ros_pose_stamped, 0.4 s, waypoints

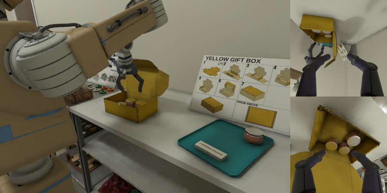R 462 -28 932, 30 17 -94, -49 87 0, 69, tips 0 -43 146, 0 42 147. L 564 215 1014, 15 -85 -51, 98 21 -6, 43, tips 0 30 146, 0 -30 147. Base. Camera -102 -608 1178, 71 62 -33, 65 -76 -3
right_pose: {position: {x: 0.4620, y: -0.0283, z: 0.9316}, orientation: {x: -0.248, y: 0.953, z: 0.043, w: 0.171}}
right_gripper: {position: 0.0693}
right_thumb: {thumb_x: 0.0000, thumb_y: -0.0435, thumb_z: 0.1463}
right_index: {index_x: 0.0000, index_y: 0.0424, index_z: 0.1466}
left_pose: {position: {x: 0.5637, y: 0.2153, z: 1.0143}, orientation: {x: 0.534, y: 0.685, z: -0.332, w: 0.368}}
left_gripper: {position: 0.0431}
left_thumb: {thumb_x: 0.0000, thumb_y: 0.0301, thumb_z: 0.1461}
left_index: {index_x: 0.0000, index_y: -0.0295, index_z: 0.1469}
base: {forward: 0.0000, left: 0.0000, turn_left: 0.000}

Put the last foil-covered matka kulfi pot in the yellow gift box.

right_pose: {position: {x: 0.4828, y: -0.1816, z: 0.9246}, orientation: {x: -0.217, y: 0.961, z: 0.039, w: 0.167}}
right_gripper: {position: 0.0751}
right_thumb: {thumb_x: 0.0000, thumb_y: -0.0473, thumb_z: 0.1463}
right_index: {index_x: 0.0000, index_y: 0.0461, index_z: 0.1466}
left_pose: {position: {x: 0.5633, y: 0.2157, z: 1.0145}, orientation: {x: 0.534, y: 0.685, z: -0.332, w: 0.368}}
left_gripper: {position: 0.0429}
left_thumb: {thumb_x: 0.0000, thumb_y: 0.0303, thumb_z: 0.1461}
left_index: {index_x: 0.0000, index_y: -0.0298, index_z: 0.1469}
